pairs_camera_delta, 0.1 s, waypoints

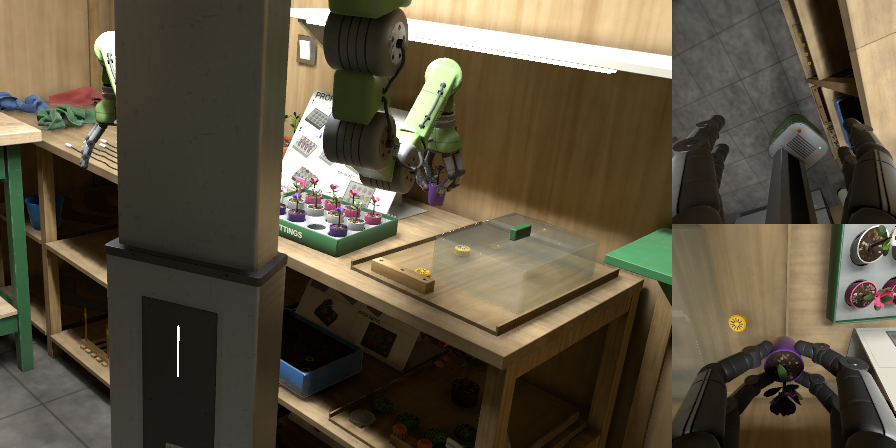R 237 -87 1759, 1 91 41, -72 -28 63, 22, tips 19 -19 145, 18 19 145, -18 17 145, -18 -17 145. L -515 -148 1782, -7 94 33, 93 -5 36, 126, tips 18 74 147, 18 -74 147, -18 -74 147, -18 74 147. Base. Camera 1473, 8 -94 -33

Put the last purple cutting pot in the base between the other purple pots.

R: position x=-66 y=-4 z=-3 rotation rx=+0.0 ry=-1.5 rz=+0.0 grip=-14 thumb thumb_x=+0 thumb_y=+8 thumb_z=-3 index index_x=+0 index_y=-12 index_z=-4 middle middle_x=+1 middle_y=-9 middle_z=-3 ring ring_x=+0 ring_y=+11 ring_z=-4 | L: position x=+1 y=+0 z=+0 rotation rx=+0.0 ry=+0.8 rz=+0.2 | base forward=+0 left=-1 turn_left=+0.0
